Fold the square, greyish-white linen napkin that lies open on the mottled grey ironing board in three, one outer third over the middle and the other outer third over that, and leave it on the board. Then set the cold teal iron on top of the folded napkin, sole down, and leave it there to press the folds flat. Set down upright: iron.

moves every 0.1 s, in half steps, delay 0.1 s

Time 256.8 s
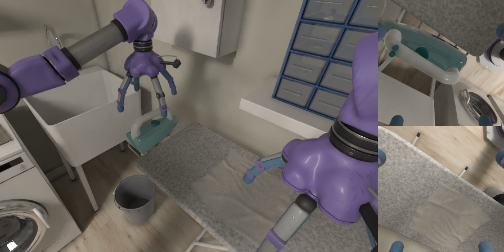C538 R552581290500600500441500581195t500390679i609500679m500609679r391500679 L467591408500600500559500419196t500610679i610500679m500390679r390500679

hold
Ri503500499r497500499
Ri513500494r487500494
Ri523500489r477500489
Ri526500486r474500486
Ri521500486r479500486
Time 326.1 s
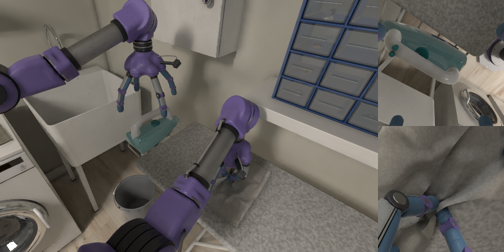C538 R539639360500600501426500567000t500482677i618500677m500500678r382500676 L467591408500600500559500419196t500610679i610500679m500390679r390500679

hold
R500500500i499500500
R501496499501500499500
R504488496503500497500i499500500
R507478490502500496500
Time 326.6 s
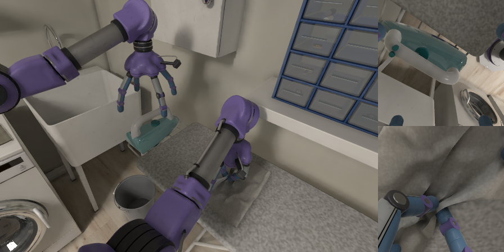C538 R540638360501600502426500567000t500482677i616500677m500500678r384500677 L467591408500600500559500419196t500610679i610500679m500390679r390500679

R513470488503500494500
R520468484504500496500
R531472477503500497500
R538486473
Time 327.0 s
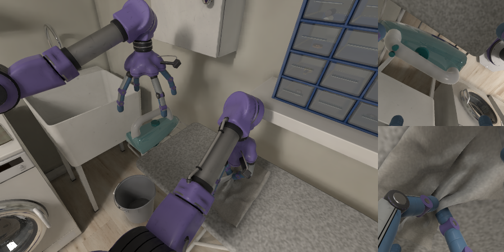C538 R543632357504600504426501567000t500482677i615500677m500500678r384500677 L467591408500600500559500419196t500610679i610500679m500390679r390500679

R539500472
R536514472499502501500
R532522476
R525526482497500503500
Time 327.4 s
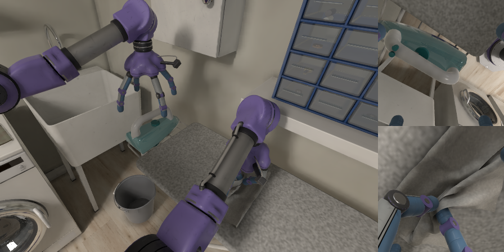C538 R552634350504600504426501568000t500482677i615500677m500500678r384500677 L467591408500600500559500419196t500610679i610500679m500390679r390500679

R515524489
R507516493
R503508497500500500500
R501502499
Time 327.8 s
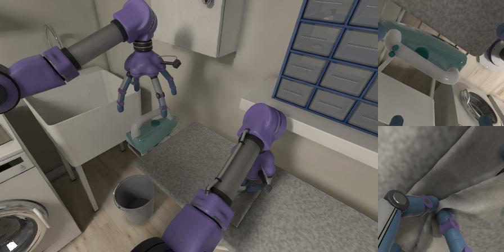C538 R554637349503600503426500567000t500482677i615500677m500500678r384500677 L467591408500600500559500419196t500610679i610500679m500390679r390500679

hold
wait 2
R500496500
R500492500t500513492i506500497m500481486r494500497
R500480500t500504497i519500490m500505498r481500490
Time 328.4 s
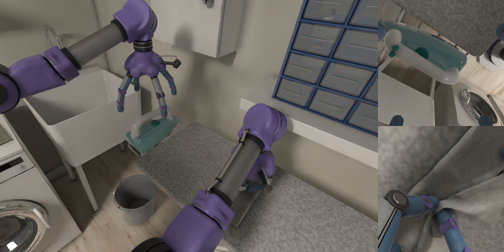C538 R554637349503600503426500567000t500482677i615500677m500500678r384500677 L467591408500600500559500419196t500610679i610500679m500390679r390500679

R500468500t500496501i521500488m500520500r480500488
R501456501t500493503i516500489m500526503r484500489
R500454500i514500489m500521502r486500489
R500470500i511500491m500509501
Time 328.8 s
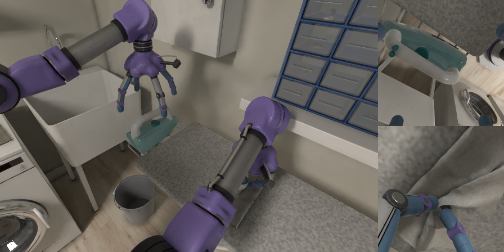C538 R554631349503600503426500567016t500479678i635500666m500515678r365500666 L467591408500600500559500419196t500610679i610500679m500390679r390500679

Rr493500495
hold
R499500501
hold
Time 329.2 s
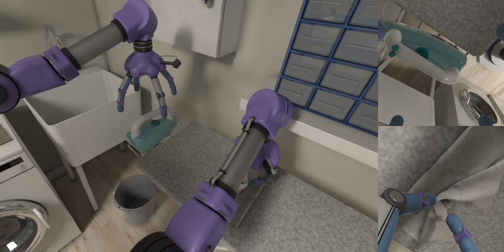C538 R554627349503600503426500567029t500476679i646500657m500524679r354500657 L467591408500600500559500419196t500610679i610500679m500390679r390500679

R497500503500508500500t500506500m500489500
R491498508503520500500
R485496514504532499500t500506499m500493499
R481496518506542500500t500504499
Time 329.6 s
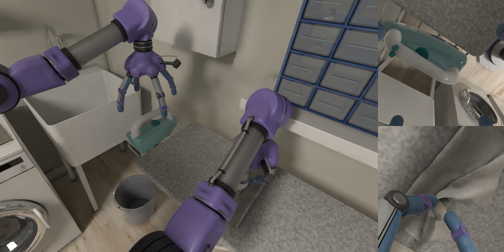C538 R553627349503600503431500572017t500480679i646500657m500517680r354500657 L467591408500600500559500419196t500610679i610500679m500390679r390500679

R477498519506550500500t500505498i498500502m500493497r502500502
R475496520507556499500t500503500i500500501m500499500r501500500
R472496523507560499500t500504498i498500502m500493497r501500501
R474498525507562502500t500500501i500500499m500502501r499500499
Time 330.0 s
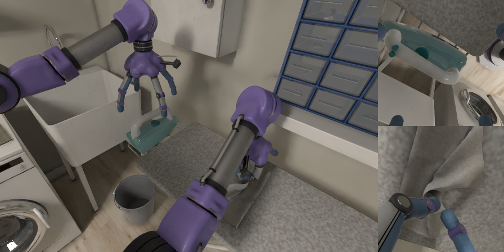C538 R549626354505600506460496592006t500486678i646500658m500512678r355500658 L467591408500600500559500419196t500610679i610500679m500390679r390500679

R474502525504562504500r496500496
R474502525503562506500i504500496r497500497
R474502525503562506500i505500496
R475502523503562506500r496500497
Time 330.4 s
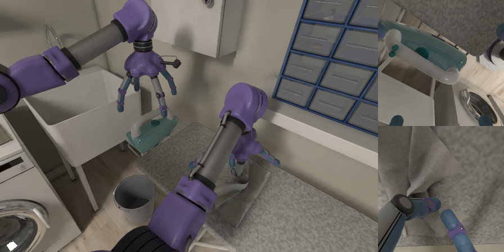C538 R543626359506600507505493600007t500486679i642500662m500513678r356500660 L467591408500600500559500419196t500610679i610500679m500390679r390500679

R477504522503560506500
R477508522501556504500i501500499r498500498
R480512519501546504500
R482516516500536506500
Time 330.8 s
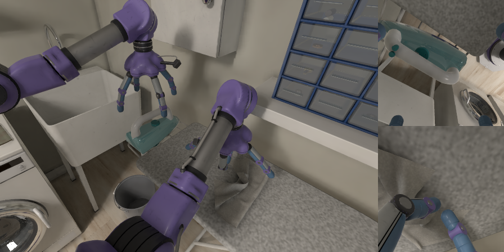C538 R537627364505600506551492586008t500486679i646500657m500513678r353500657 L467591408500600500559500419196t500610679i610500679m500390679r390500679

R487518512498526504500
R488516511498520504500
R493512507499512501500
hold
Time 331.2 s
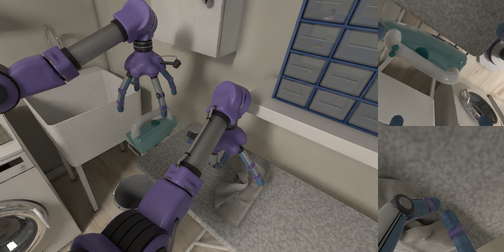C538 R534631366503600504566495575008t500486679i646500658m500513678r354500657 L467591408500600500559500419196t500610679i610500679m500390679r390500679

R499502501
hold
R500500500
R501502499
R506510500499500501500
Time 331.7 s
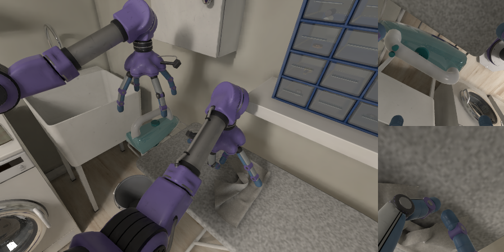C538 R534631367504600504567495574008t500486679i646500658m500513678r354500657 L467591408500600500559500419196t500610679i610500679m500390679r390500679

R510518499498500504500
R516526496497500506500
R520528492496500504500
R528522483
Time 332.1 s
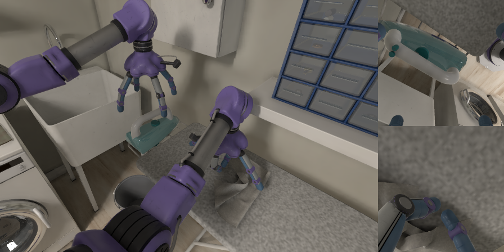C538 R537636366501600502567498574008t500486679i646500658m500513678r354500657 L467591408500600500559500419196t500610679i610500679m500390679r390500679

R532514473
R537506466500500500500
R534502469
R529498473
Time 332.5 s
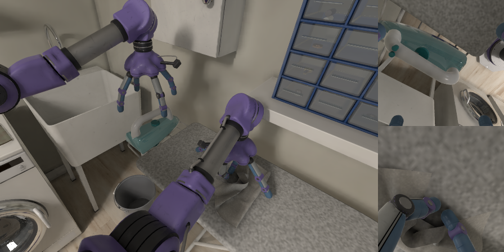C538 R543638361500600501567500574008t500486679i646500658m500513678r354500657 L467591408500600500559500419196t500610679i610500679m500390679r390500679

R522498480
R517498486
R510500490
R506500495
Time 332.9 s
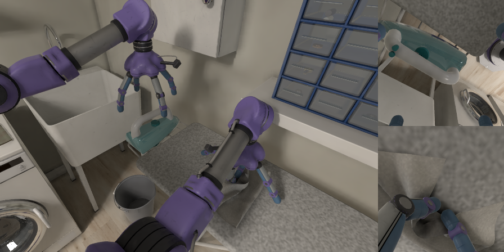C538 R548638357500600501567499574008t500486679i646500658m500513678r354500657 L467591408500600500559500419196t500610679i610500679m500390679r390500679

hold
hold
hold
R506500495t500488500m500513501
R512500489t500483500m500521500
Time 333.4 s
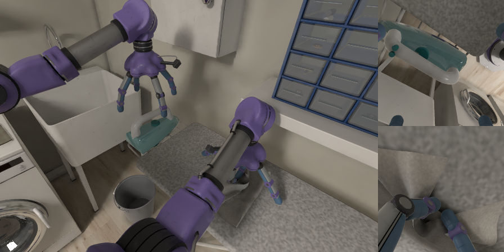C538 R548638356500600501567499574009t500485679i646500658m500514678r354500657 L467591408500600500559500419196t500610679i610500679m500390679r390500679

R510500490t500482500
hold
hold
hold
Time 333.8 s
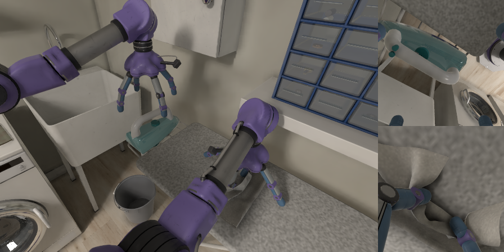C538 R550638355500600501567499574049t500465679i646500658m500534678r354500657 L467591408500600500559500419196t500610679i610500679m500390679r390500679

hold
R506500495t500488500m500512501
R512500489t500477500m500524501
R510500490t500474500m500528500
Rt500482500
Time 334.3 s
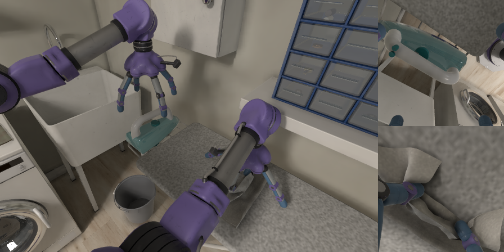C538 R551638353500600501567499574081t500448679i646500658m500549679r354500657 L467591408500600500559500419196t500610679i610500679m500390679r390500679

Rt500490500
hold
Rt500499500
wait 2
R503500497t500498500m500503500
R506500495t500486500m500515500
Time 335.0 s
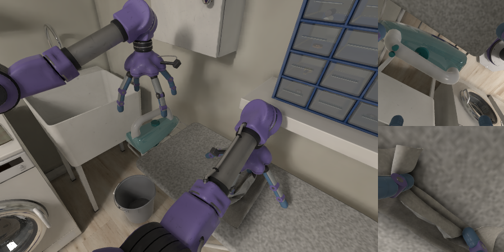C538 R552638353500600501567499574110t500435679i646500658m500564679r354500657 L467591408500600500559500419196t500610679i610500679m500390679r390500679

Rt500475500m500526500
Rt500467500m500533500
Rt500473500m500532499
Rm500521499
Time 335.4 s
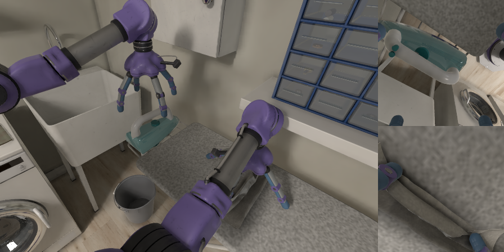C538 R552638352500600501567499574160t500409680i646500658m500589680r354500657 L467591408500600500559500419196t500610679i610500679m500390679r390500679

Rt500492500
Rt500495499
Rt500495499
Rt500499499
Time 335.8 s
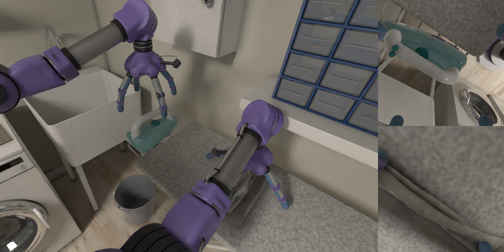C538 R552638352500600501567499574195t500390679i646500658m500610679r354500657 L467591408500600500559500419196t500610679i610500679m500390679r390500679

Rt500501500
R501500499500502500500
R504500496500506500500
R507500493500510500500
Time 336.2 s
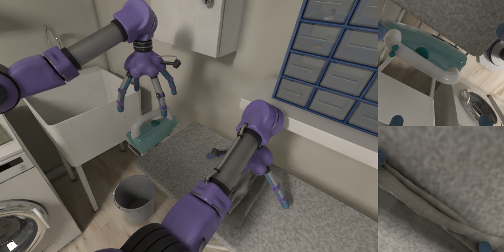C538 R552638352500600501567499574195t500390679i646500658m500610679r354500657 L467591408500600500559500419196t500610679i610500679m500390679r390500679

R510500490500514500500
R510500490500516500500
R509500492500514500500
R507502493500510500500
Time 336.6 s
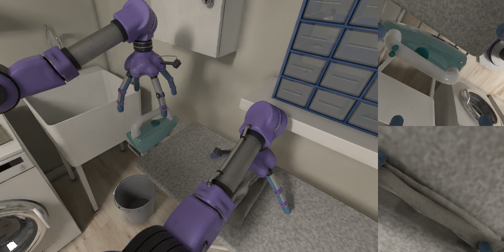C538 R554638351500600501574499567195t500390679i646500658m500610679r354500657 L467591408500600500559500419196t500610679i610500679m500390679r390500679

hold
R501500499
hold
hold
R500498500
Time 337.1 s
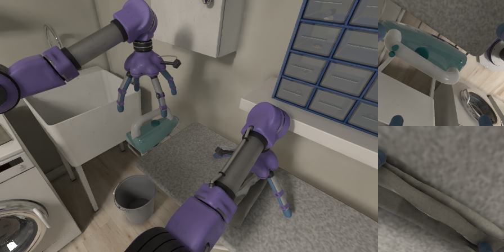C538 R555638350500600501577499564195t500390679i646500658m500610679r354500657 L467591408500600500559500419196t500610679i610500679m500390679r390500679

R500484500501498499500
R500466500503496497500
R493452498504492496500
R485448498507488493500
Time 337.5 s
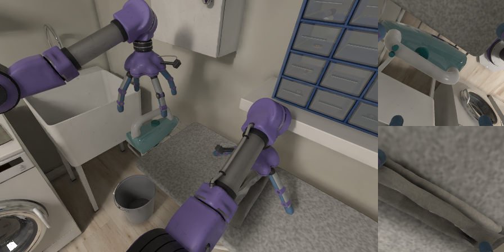C538 R555632350502600503575497566195t500390679i646500658m500610679r354500657 L467591408500600500559500419196t500610679i610500679m500390679r390500679

R476456498507486490500
R473468498507488490500
R477480499506490495500
R483486499504492496500
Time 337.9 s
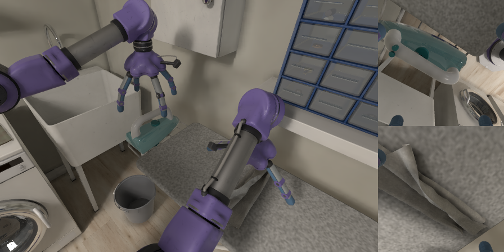C538 R550625349508599508569488572195t500390679i646500658m500610679r354500657 L467591408500600500559499419196t500610679i610500679m500390679r390500679

hold
hold
R500500500
hold
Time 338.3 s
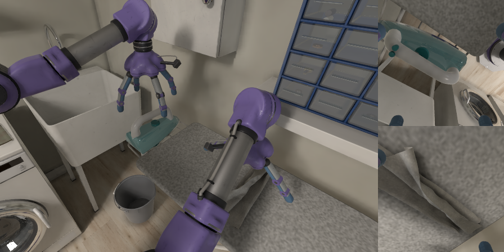C538 R549623349509599510567486573195t500390679i646500658m500610679r354500657 L467591408500600500559500419196t500610679i610500679m500390679r390500679

hold
Ri498500501r502500502
Ri490500508r510500508
Ri478500515r523500516
Ri470500517r531500518
Ri474500513r526500513
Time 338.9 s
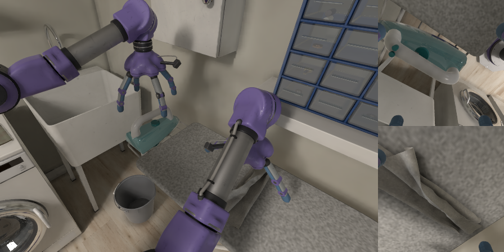C538 R549623349509599510567486573195t500390679i630500669m500610679r370500669 L467591408500600500559500419196t500610679i610500679m500390679r390500679

Ri485500507
hold
hold
hold
